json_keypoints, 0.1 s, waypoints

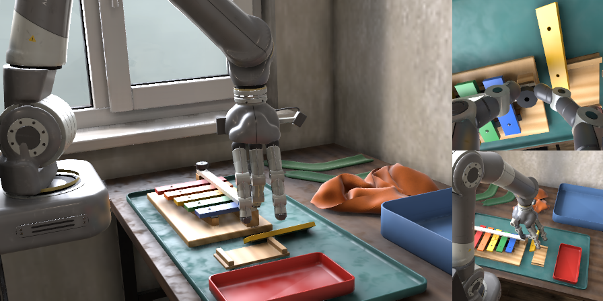R 428 -118 842, 0 0 -100, -26 -96 0, 16, tips 0 -21 174, 30 99 175, 0 18 177, -30 95 176. Camera 22 -1067 1197, 34 91 -25, 93 -36 -5
{"arm": {"points": [427.8, -118.3, 961.6, 432.5, -100.9, 841.6, 423.0, -135.6, 841.6], "thumb": [0.0, -21.3, 174.4], "index": [30.3, 99.3, 174.9], "middle": [0.0, 17.9, 177.0], "ring": [-30.3, 95.0, 176.0]}}

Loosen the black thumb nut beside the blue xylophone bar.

{"arm": {"points": [426.6, -116.9, 963.3, 423.2, -107.8, 843.2, 430.2, -126.5, 843.3], "thumb": [0.0, 8.5, 161.0], "index": [30.3, 99.1, 175.1], "middle": [0.0, -24.2, 154.4], "ring": [-30.3, 94.8, 176.1]}}
